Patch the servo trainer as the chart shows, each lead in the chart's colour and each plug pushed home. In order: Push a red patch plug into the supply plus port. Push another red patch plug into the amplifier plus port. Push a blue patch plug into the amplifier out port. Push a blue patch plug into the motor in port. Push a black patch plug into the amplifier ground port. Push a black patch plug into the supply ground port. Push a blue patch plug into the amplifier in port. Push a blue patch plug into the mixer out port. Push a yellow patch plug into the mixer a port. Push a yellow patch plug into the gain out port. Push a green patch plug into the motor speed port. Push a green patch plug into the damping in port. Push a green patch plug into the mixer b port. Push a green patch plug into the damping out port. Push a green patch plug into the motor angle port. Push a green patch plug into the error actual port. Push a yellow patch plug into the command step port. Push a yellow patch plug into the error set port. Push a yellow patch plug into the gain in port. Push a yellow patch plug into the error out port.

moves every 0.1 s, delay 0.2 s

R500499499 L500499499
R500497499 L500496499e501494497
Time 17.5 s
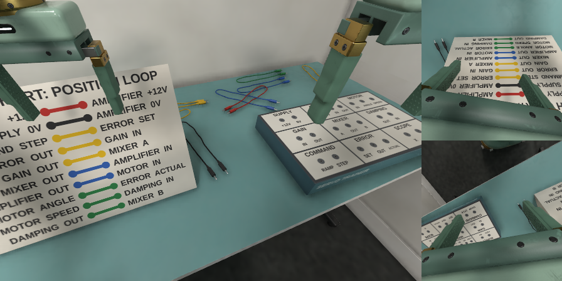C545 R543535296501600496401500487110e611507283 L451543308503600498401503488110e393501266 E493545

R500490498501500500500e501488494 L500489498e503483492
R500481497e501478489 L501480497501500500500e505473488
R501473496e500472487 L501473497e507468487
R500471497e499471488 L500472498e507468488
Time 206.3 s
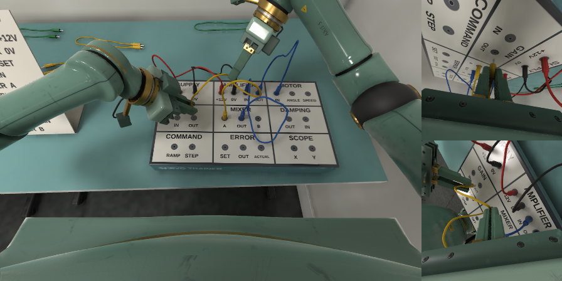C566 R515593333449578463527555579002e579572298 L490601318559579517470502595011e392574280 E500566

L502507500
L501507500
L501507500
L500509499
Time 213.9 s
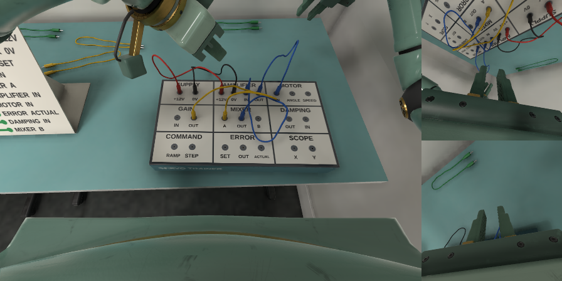C566 R569585378492590543594521475022e596564296 L508561324547581534439502579021e414541307 E500566

R525514496499518496500 L527497510501493499500
R525514495499518496500 L526497509501493499500
R524513494498519496500 L526495508501493500500
R524513493498519495500 L526496508500493500500
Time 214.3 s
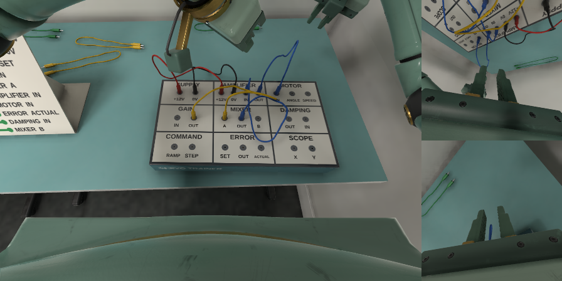C566 R578590377507590543587516453022e598566294 L518560328544581539432502573021e427537310 E500566

R524514493498518495500 L526496508500493499500
R523516492498518496500e498506498 L526497508501493499500
R521516492497519496500 L526496508501493499500e531496500
R520516492497519496500 L527496508501494500500
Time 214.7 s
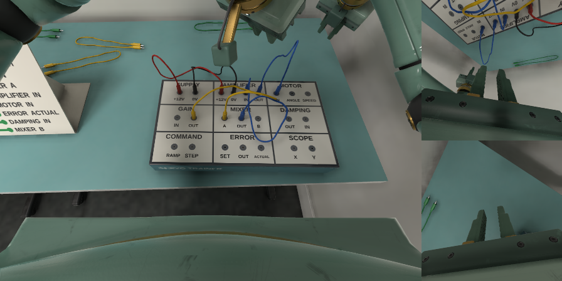C566 R588596374524590536572509431022e598567292 L529559332540581543425502566021e440533311 E500566

R520515492497518496500 L527497508501494500500
R518516492498517497500 L525498507501494499500
R514517493498515498500 L522498505500494499500
R509517496498512498500 L517497504500495499500
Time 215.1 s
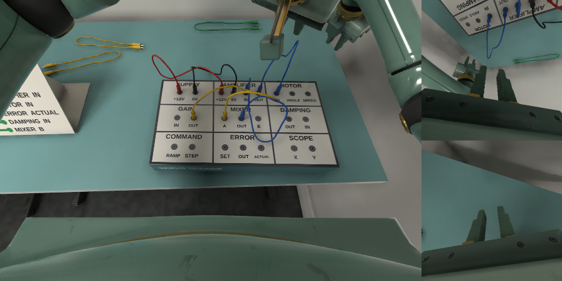C566 R597604370537590523548502412022e597569293 L542557335535581548418502557021e453531310 E500566

R504515499498509498500 L512497503
R501508499 L506498501501499500500
hold
hold
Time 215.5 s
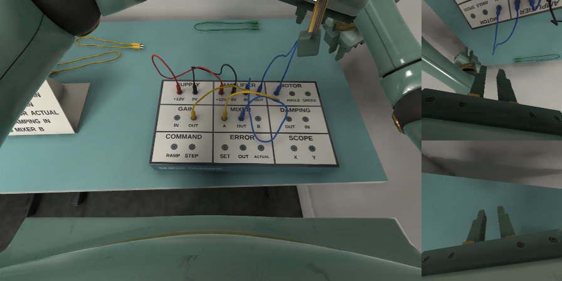C566 R599610369542590515536499407022e594569294 L547557337533581549415502553021e460530309 E500566

R500499500
hold
hold
B501501502
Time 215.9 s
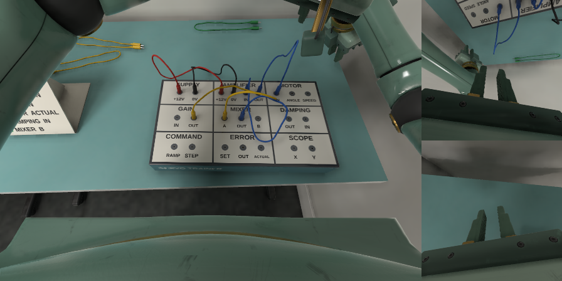C566 R599610369542590515536499407022e594569294 L547557337533580550415502553021e460530309 E500566

B504502507
B507504512
B510506517
B512508521
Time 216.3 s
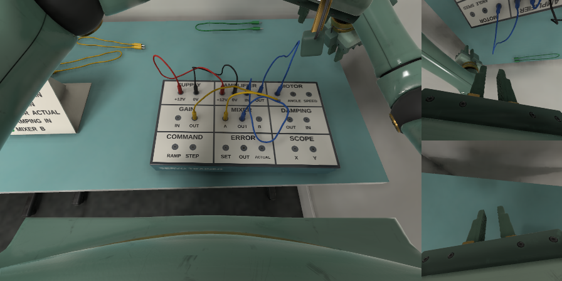C566 R599610369542590515536499407022e593569295 L547557337533580550415502553021e459530309 E500566

B515509525
B517510529
B518511532
B519512534
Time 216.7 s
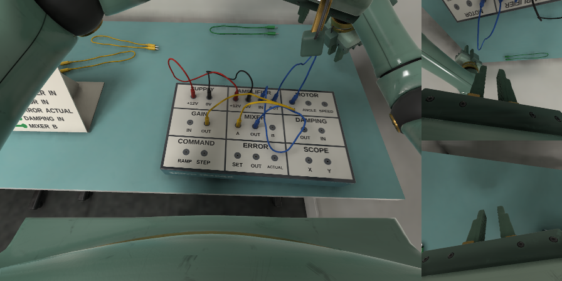C566 R599610369542590515536499407022e594569294 L547557337533580550415502553021e460530309 E500566

B521513535
B521514536
B521514536
B521513536
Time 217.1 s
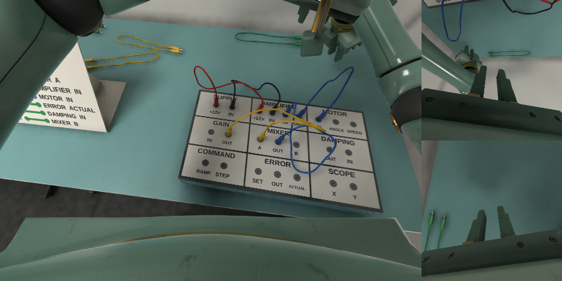C566 R599610369542590515536499407022e594569294 L547557337533580550415502553021e460530309 E500566

B520512535
B519511533
B518511530
B516510526
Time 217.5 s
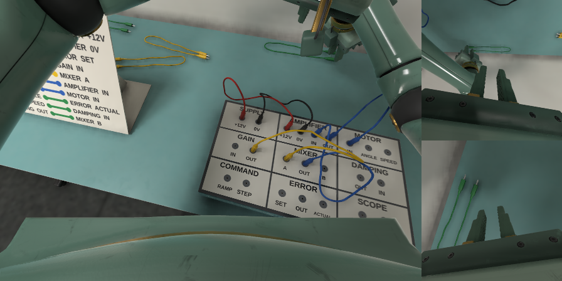C566 R599610369542590515536499407022e593569296 L547557337533580550415502553021e458530309 E500566

B513508523
B510506519
B508505513
B505503508
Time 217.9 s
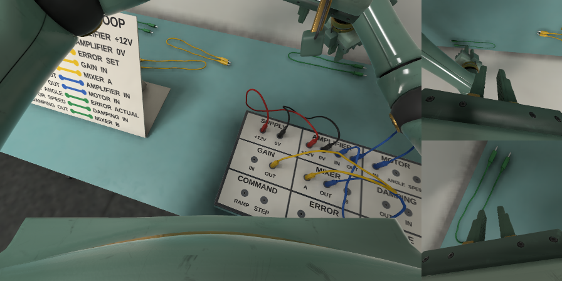C566 R599610369542589515536499407022e594569295 L547557337533580550415502553021e459530309 E500566

hold
hold
hold
hold
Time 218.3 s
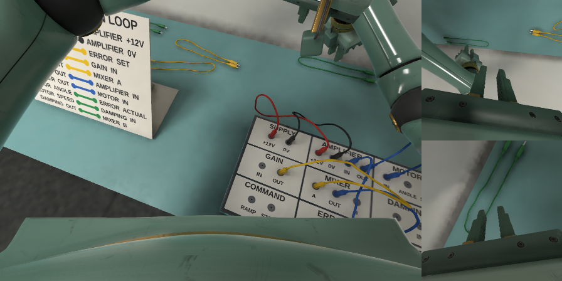C566 R599610369542589515536499407022e594569294 L547557337533580550415502553021e460530309 E500566

hold
R505508502
R511518504500501500500
R514527505
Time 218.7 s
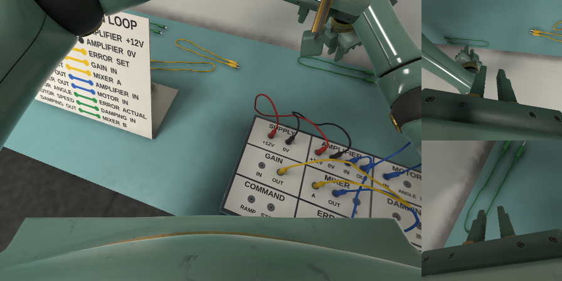C566 R599611369542590515536499407022e594569294 L547557337533580550415502553021e460530309 E500566

R514531504501502500500
R511527503
R506520501
R501513501
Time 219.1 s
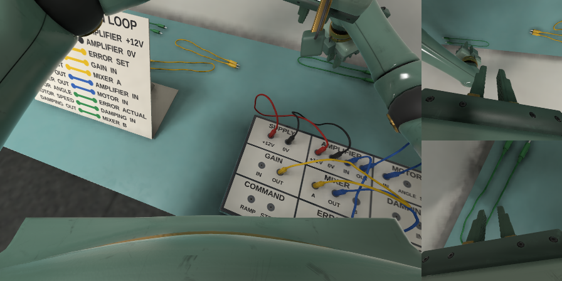C566 R605623371542590514534499406022e593570294 L547557337533580550415502553021e460530309 E500566

R499510500
hold
hold
hold
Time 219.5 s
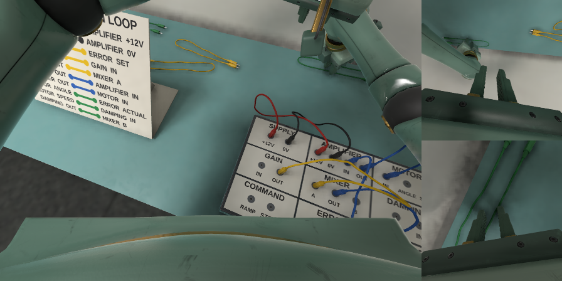C566 R606627372542589515534499406022e592570295 L547557337533580550415502553021e460530309 E500566

R500502499500500501478
hold
hold
hold
hold
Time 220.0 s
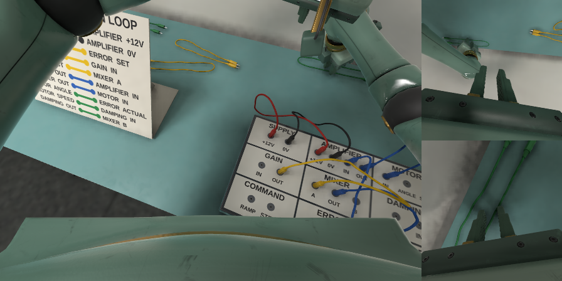C566 R606627372542590515534500406022e592570295 L547557337533580550415502553021e460530309 E500566

hold
hold
hold
R497489499 L498499499500500500519
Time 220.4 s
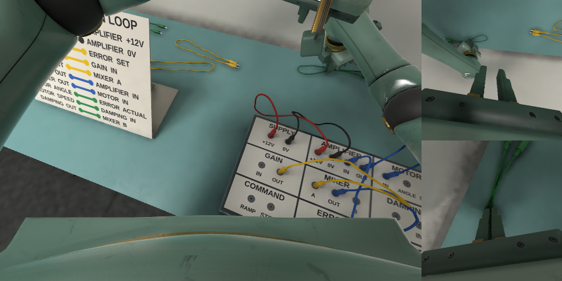C566 R606627372542590515534500406002e592571295 L547557337533580550415502553021e460530309 E500566

R493474498501501501500 L496499498
R491457495502502502500 L494499498
R489449492502502503500 L492499497
R486446491502502503500 L491499497
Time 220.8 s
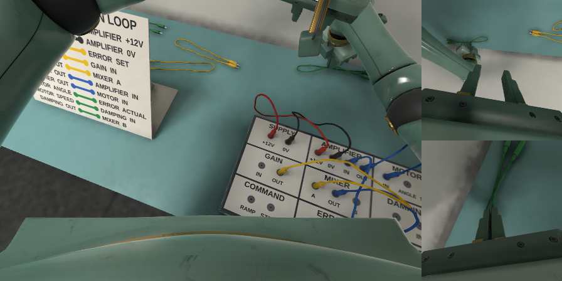C566 R603615370540590517533503406002e594570293 L545557336533580550415502553040e458529309 E500566

R482448492502503503500 L491500497
R480449491503503503500e500491505 L491500497
R478448489504503503500e505484505 L491500497
R478448488504503504500e515471505 L491499497
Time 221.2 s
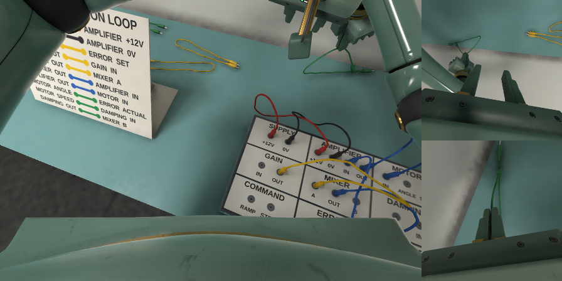C566 R596596368537591519530508405002e596568294 L542557335533580550415502553040e455529310 E500566

R478449487504504504500e523457504 L491499497
R478451486504504504500e525448502 L490499498
R477452486504504505500e521446500 L491499497
R476451485505504505500e516442499 L491499498
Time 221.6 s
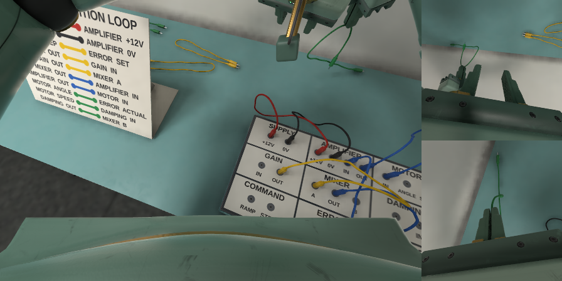C566 R586576363534591524525516404002e604552295 L538557334533580550415502553040e451529310 E500566

R475450484505505505500e512442496 L492499498
R475451484505505505500e505447496 L491499498
R474451485506505505500 L491500497
R473450486506504504500 L491500497
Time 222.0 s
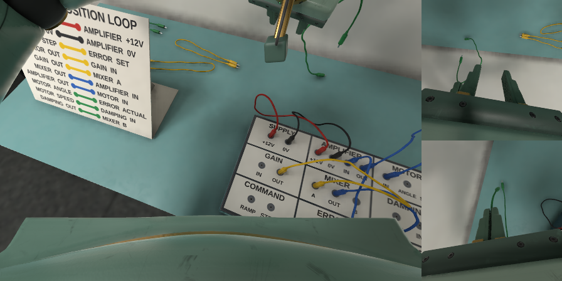C566 R576556357530591529517525405002e609529294 L535556334533580550415502553040e447529311 E500566

R473449486506504504500e491454496 L491500497
R473450485506505503500 L491499498
R473451485507505503500 L491499497
R473453485507505503500e484457491 L491499497
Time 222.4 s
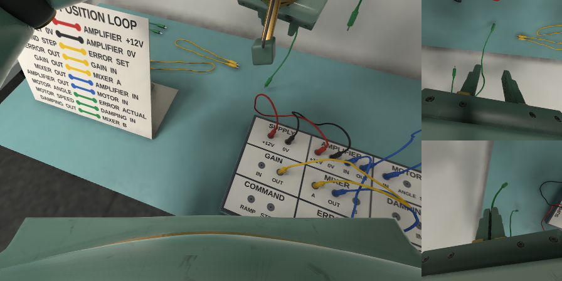C566 R564536352527589536510534407002e605511293 L531557333533580550415502553040e444529311 E500566

R473455485506505503500 L491499497
R473453485507505503500 L491499497
R472451486507504503500 L491499497
R473450486507505503500 L491499497
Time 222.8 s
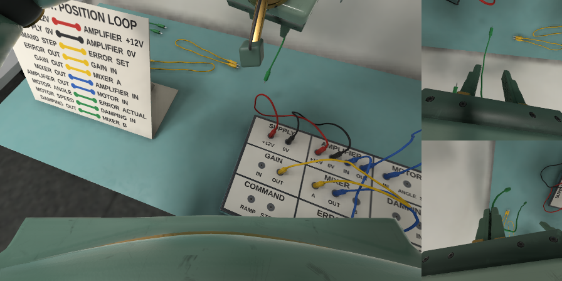C566 R551514346526586543500545411002e598494289 L527556332533580550415502553040e440528311 E500566

R475452487507505502500 L491499497
R477457488507504502500 L492500498
R479463490506504501500 L494500498
R485471493504503501500 L495500498
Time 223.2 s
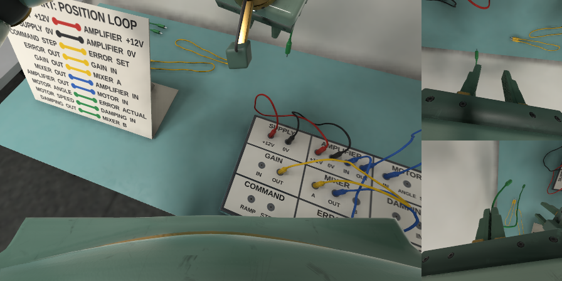C566 R542497341527583549494552415002e587480283 L524556331533580550415502553040e437528311 E500566

R490478495503502501500 L496500499
R495488497
hold
L500499499
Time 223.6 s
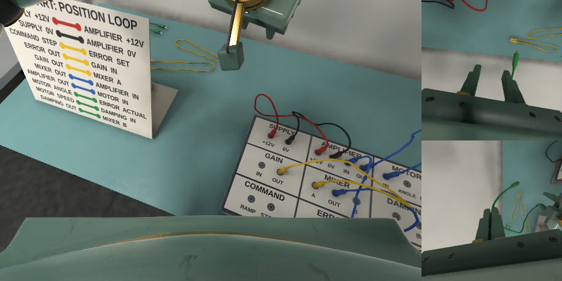C566 R537487339527581552490556418002e581475279 L522556331533580550415502553040e435528311 E500566

hold
L500499499500500499500
hold
B499499498
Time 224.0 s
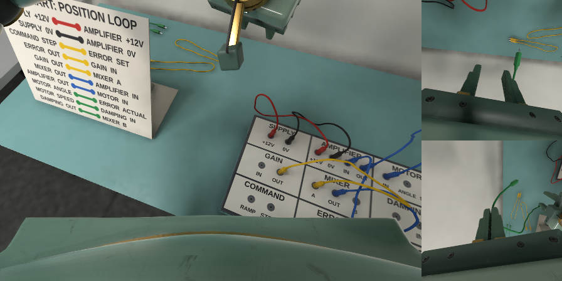C566 R537487339527581552490556418002e580475280 L522556331534580550415503553040e435528311 E500566

B493495492
B485489483
B477483474
B470478465
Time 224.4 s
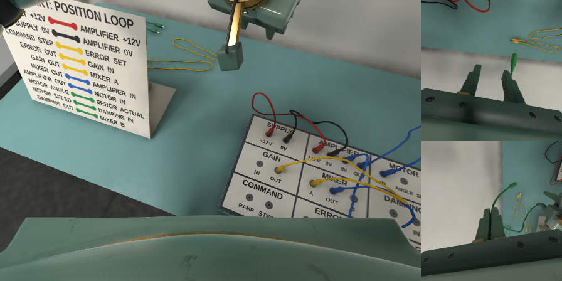C566 R537488339528581551490555417002e581475279 L522556331534580549415503553040e435528310 E500566

B464473458
B460470453
B456469450
B455468448
